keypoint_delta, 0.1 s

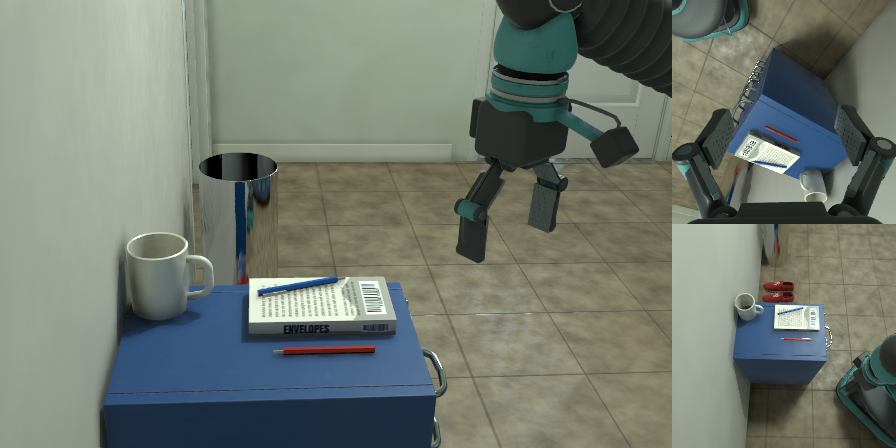R 170 330 667, 0 100 0, -76 0 -65, 91. Camera 610, 1 43 90, 100 -3 0

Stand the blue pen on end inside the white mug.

R487510516501500488497500514
